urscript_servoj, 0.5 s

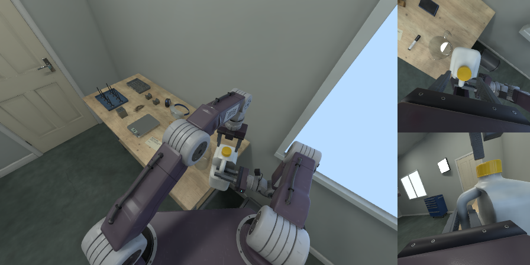R joints 39 87 106 75 86 -11, 370 -114 223, 39 92 0, 92 -39 -2, 24. L joints -43 54 49 0 77 -161, 430 -155 352, -1 1 -100, -40 -92 0, 72. Torso joints 930. Camera 21 -6 938, 65 -2 -76, -4 -100 0
servoj([0.6739, 1.5211, 1.8442, 1.3058, 1.5055, -0.1951]) # right
rq_move(199) # right
servoj([-0.7453, 0.9391, 0.8590, 0.0013, 1.3503, -2.8117]) # left
rq_move(88) # left
set_torso([0.930])

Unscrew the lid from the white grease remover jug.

servoj([0.6740, 1.5179, 1.8526, 1.3058, 1.5060, -0.2311]) # right
rq_move(254) # right
servoj([-0.7374, 0.9946, 0.9003, 0.0101, 1.2650, -2.8231]) # left
